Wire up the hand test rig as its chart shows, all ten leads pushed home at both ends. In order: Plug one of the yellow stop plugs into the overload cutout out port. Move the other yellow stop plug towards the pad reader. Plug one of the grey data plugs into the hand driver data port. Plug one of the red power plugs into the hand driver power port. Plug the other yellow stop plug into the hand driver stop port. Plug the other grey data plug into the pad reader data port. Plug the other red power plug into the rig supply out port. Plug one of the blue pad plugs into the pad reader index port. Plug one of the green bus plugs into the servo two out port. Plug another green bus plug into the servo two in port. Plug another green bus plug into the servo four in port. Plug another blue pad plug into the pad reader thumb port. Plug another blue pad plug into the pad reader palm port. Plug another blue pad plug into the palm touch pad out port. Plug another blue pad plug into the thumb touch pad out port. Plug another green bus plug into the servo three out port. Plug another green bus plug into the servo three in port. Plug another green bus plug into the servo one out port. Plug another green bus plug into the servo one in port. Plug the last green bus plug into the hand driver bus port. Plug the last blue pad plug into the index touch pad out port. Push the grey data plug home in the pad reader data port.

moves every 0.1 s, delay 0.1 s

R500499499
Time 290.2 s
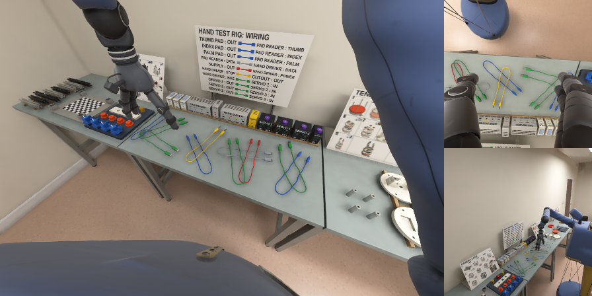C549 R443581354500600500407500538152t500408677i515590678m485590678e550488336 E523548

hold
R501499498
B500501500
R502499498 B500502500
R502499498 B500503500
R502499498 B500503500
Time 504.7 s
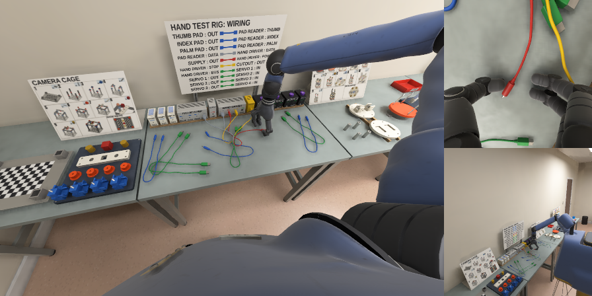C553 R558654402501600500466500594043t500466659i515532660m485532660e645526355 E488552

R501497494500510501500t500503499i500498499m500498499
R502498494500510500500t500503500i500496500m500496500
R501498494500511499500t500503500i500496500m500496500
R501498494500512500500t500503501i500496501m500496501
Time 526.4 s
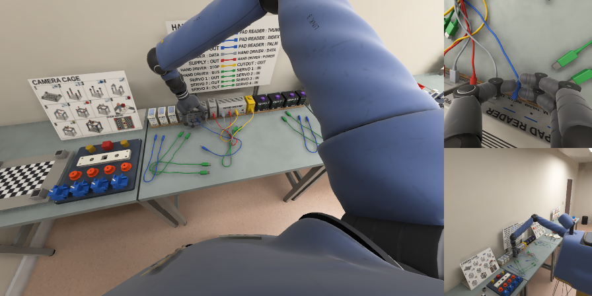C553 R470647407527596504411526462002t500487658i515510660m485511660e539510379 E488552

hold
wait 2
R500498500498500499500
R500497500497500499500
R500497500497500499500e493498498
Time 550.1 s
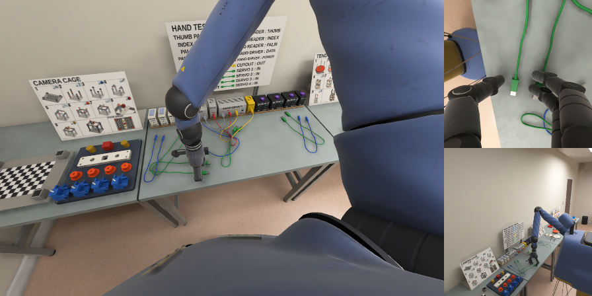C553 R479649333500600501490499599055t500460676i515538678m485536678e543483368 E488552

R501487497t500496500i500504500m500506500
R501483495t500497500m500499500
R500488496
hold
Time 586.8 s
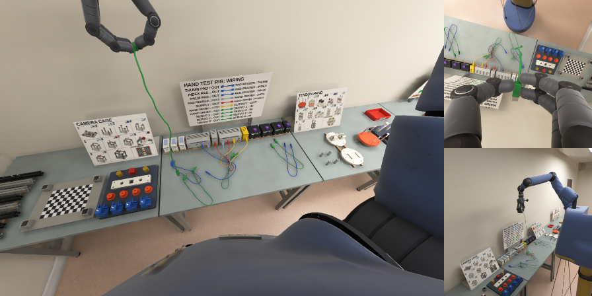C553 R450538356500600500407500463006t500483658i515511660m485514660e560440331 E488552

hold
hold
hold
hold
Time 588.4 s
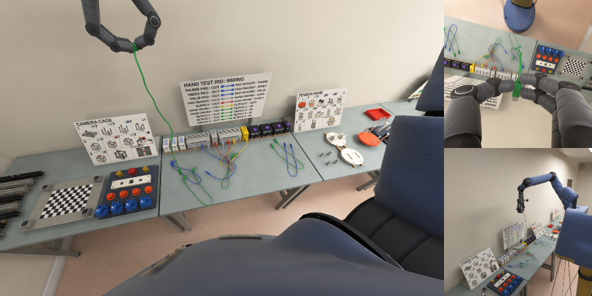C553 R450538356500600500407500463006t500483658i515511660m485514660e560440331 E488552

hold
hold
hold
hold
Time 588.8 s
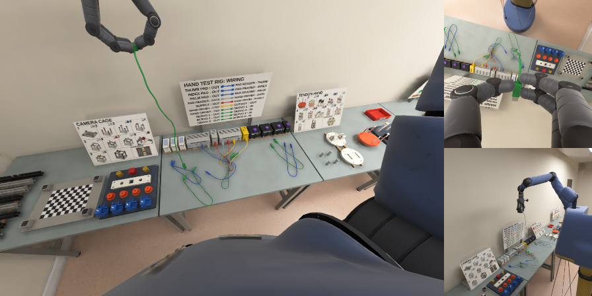C553 R450538356500600500407500463006t500483658i515511660m485514660e560440331 E488552

hold
hold
hold
hold
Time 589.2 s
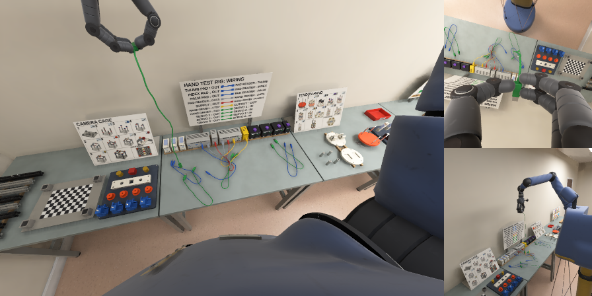C553 R450538356500600500407500463006t500483658i515511660m485514660e560440331 E488552

hold
hold
hold
hold
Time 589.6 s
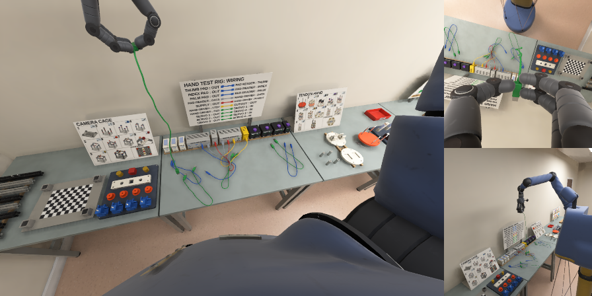C553 R450538356500600500407500463006t500483658i515511660m485514660e560440331 E488552

hold
hold
hold
hold
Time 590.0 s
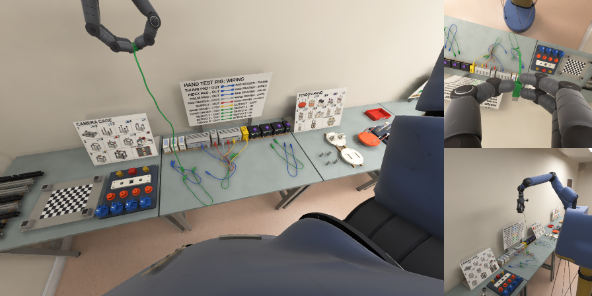C553 R450538356500600500407500463006t500483658i515511660m485514660e560440331 E488552

hold
hold
hold
hold
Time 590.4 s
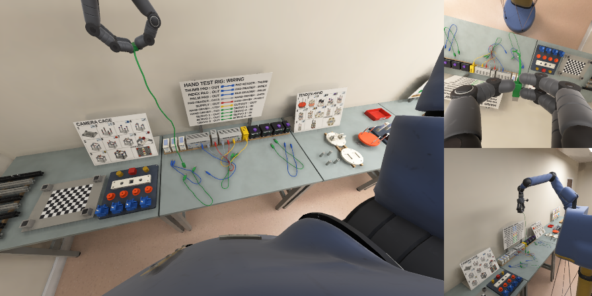C553 R450538356500600500407500463006t500483658i515511660m485514660e560440331 E488552

hold
hold
hold
hold
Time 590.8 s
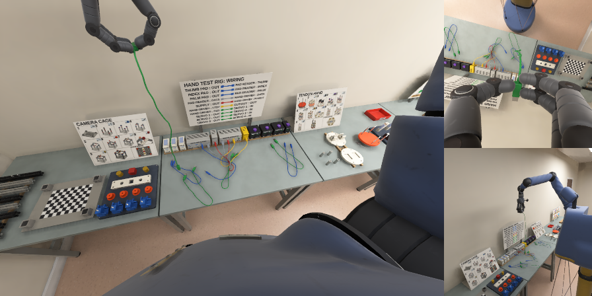C553 R450538356500600500407500463006t500483658i515511660m485514660e560440331 E488552

hold
hold
hold
hold
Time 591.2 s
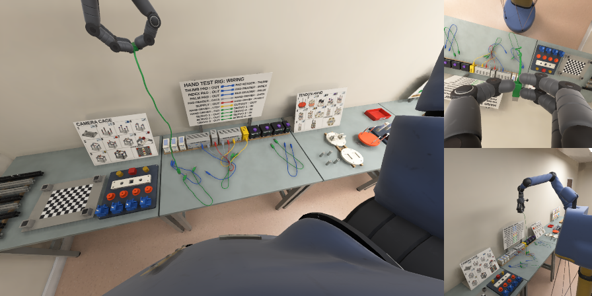C553 R450538356500600500407500463006t500483658i515511660m485514660e560440331 E488552

hold
hold
hold
hold
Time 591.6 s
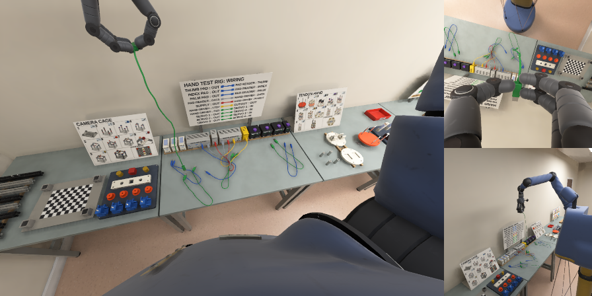C553 R450538356500600500407500463006t500483658i515511660m485514660e560440331 E488552

hold
hold
hold
hold
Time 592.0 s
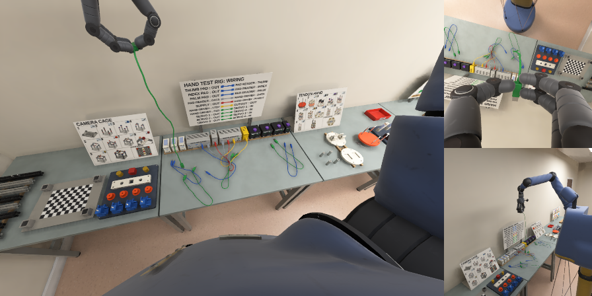C553 R450538356500600500407500463006t500483658i515511660m485514660e560440331 E488552

hold
hold
hold
hold
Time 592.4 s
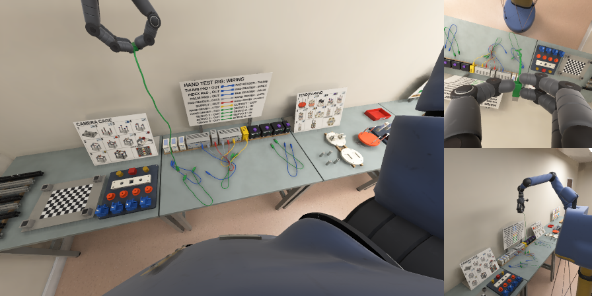C553 R450538356500600500407500463006t500483658i515511660m485514660e560440331 E488552

hold
hold
hold
hold
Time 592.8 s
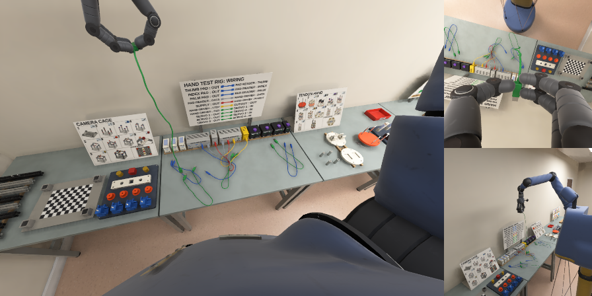C553 R450538356500600500407500463006t500483658i515511660m485514660e560440331 E488552

hold
hold
hold
hold
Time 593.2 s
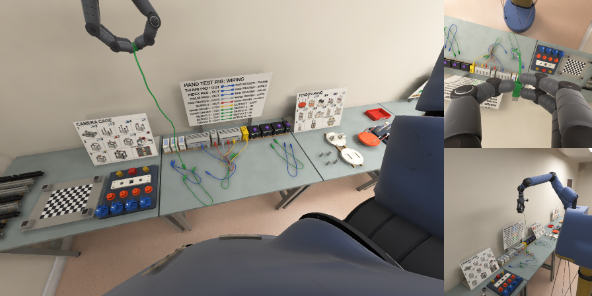C553 R450538356500600500407500463006t500483658i515511660m485514660e560440331 E488552

hold
hold
hold
hold
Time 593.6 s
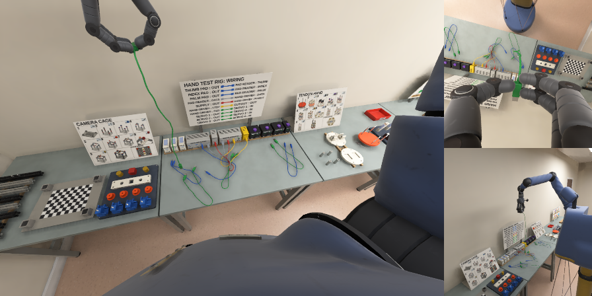C553 R450538356500600500407500463006t500483658i515511660m485514660e560440331 E488552

hold
hold
hold
hold
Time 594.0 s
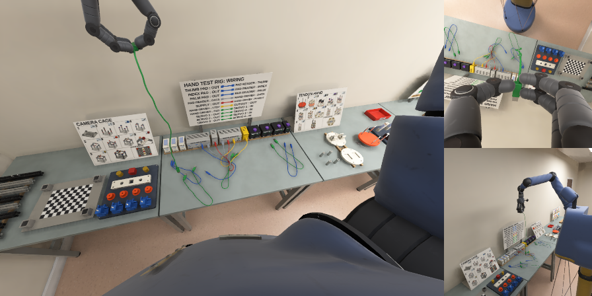C553 R450538356500600500407500463006t500483658i515511660m485514660e560440331 E488552

hold
hold
hold
hold
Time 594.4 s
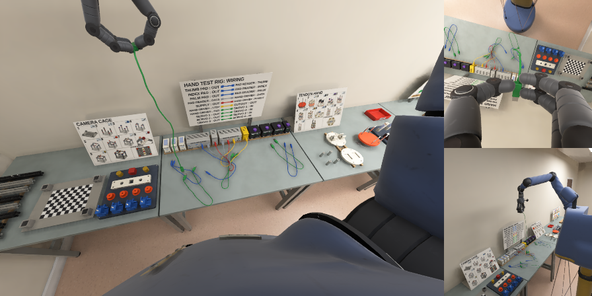C553 R450538356500600500407500463006t500483658i515511660m485514660e560440331 E488552

hold
hold
hold
hold
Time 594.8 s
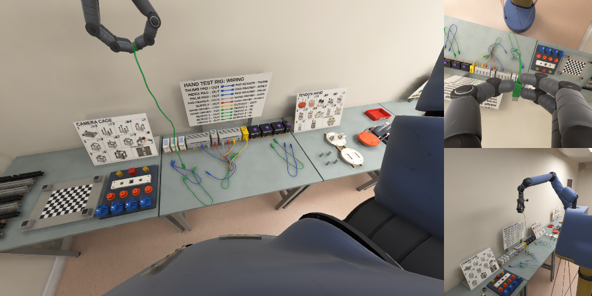C553 R450538356500600500407500463006t500483658i515511660m485514660e560440331 E488552

hold
hold
hold
hold
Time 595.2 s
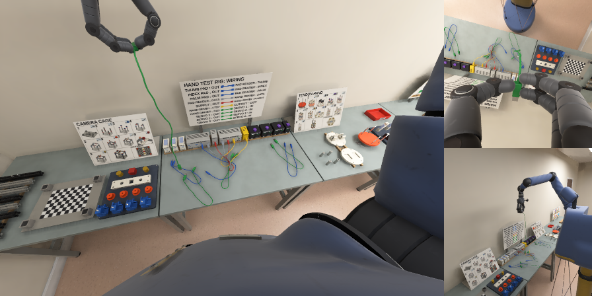C553 R450538356500600500407500463006t500483658i515511660m485514660e560440331 E488552

hold
hold
hold
hold
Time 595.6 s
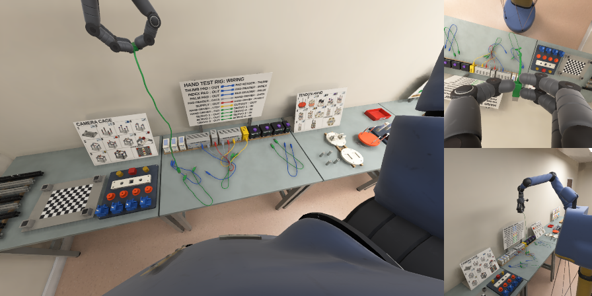C553 R450538356500600500407500463006t500483658i515511660m485514660e560440331 E488552

hold
hold
hold
hold
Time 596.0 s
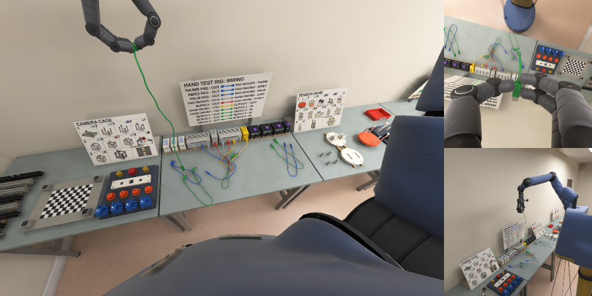C553 R450538356500600500407500463006t500483658i515511660m485514660e560440331 E488552

hold
hold
hold
hold
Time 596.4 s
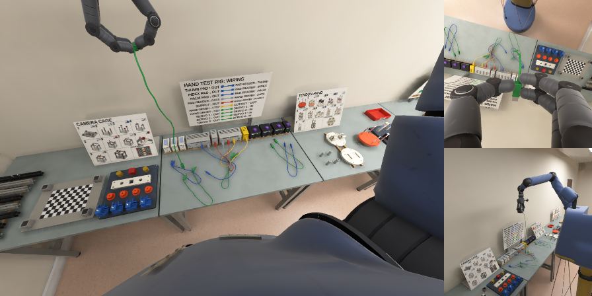C553 R450538356500600500407500463006t500483658i515511660m485514660e560440331 E488552

hold
hold
hold
hold
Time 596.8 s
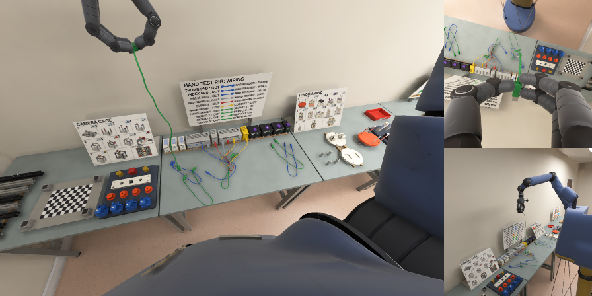C553 R450538356500600500407500463006t500483658i515511660m485514660e560440331 E488552

hold
hold
hold
hold
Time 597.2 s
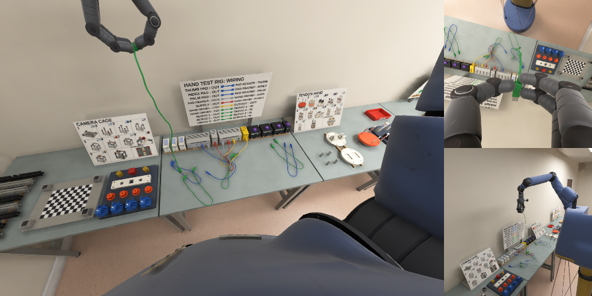C553 R450538356500600500407500463006t500483658i515511660m485514660e560440331 E488552

hold
hold
hold
hold
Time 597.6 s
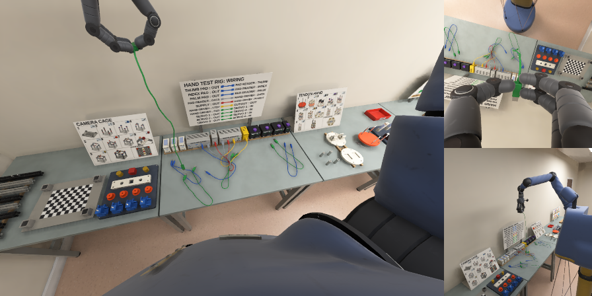C553 R450538356500600500407500463006t500483658i515511660m485514660e560440331 E488552

hold
hold
hold
hold
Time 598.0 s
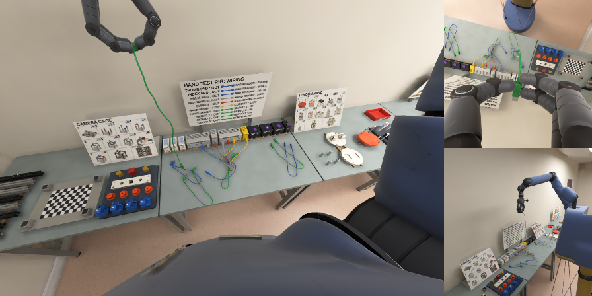C553 R450538356500600500407500463006t500483658i515511660m485514660e560440331 E488552

hold
hold
hold
hold
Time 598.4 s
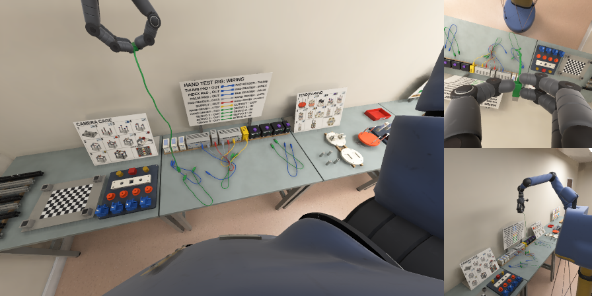C553 R450538356500600500407500463006t500483658i515511660m485514660e560440331 E488552

hold
hold
hold
hold
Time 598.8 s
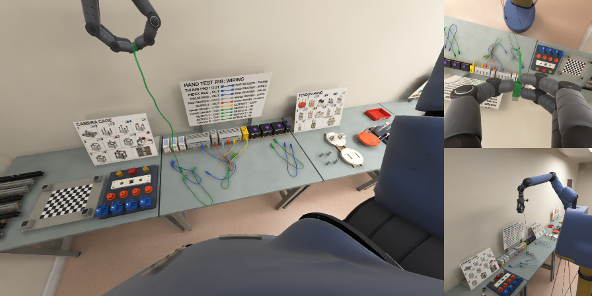C553 R450538356500600500407500463006t500483658i515511660m485514660e560440331 E488552

hold
R500499498500501500500
R502500498500502500500
R504501497500503500500
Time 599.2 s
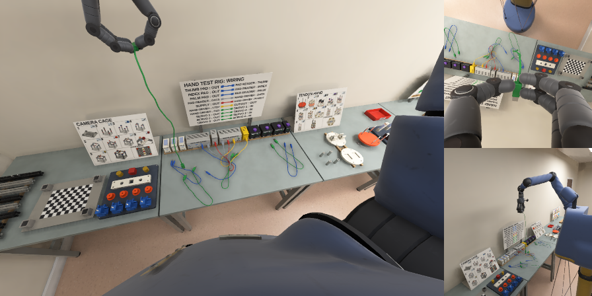C553 R450538356499600500407499464006t500483658i515511660m485514660e560440331 E488552

R506501497500503500500
R508501497500504500500
R510502497500506500500
R512503497500507499500
